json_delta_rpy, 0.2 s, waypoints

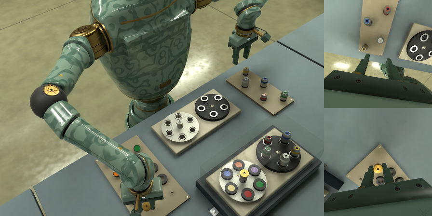R 557 -365 908, 0 0 -100, -48 -88 0, 25. L 317 261 985, -1 0 -100, 0 -100 0, 47. Camera 936 -494 1764, -58 34 -74, 58 81 -8

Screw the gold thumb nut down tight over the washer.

{"right": {"position": {"x": -9.2, "y": 14.9, "z": 31.6}, "rotation": {"roll": 0.0, "pitch": 0.0, "yaw": 1.6}, "grip": 0.17}, "left": {"position": {"x": 0.0, "y": 0.2, "z": 0.0}}}
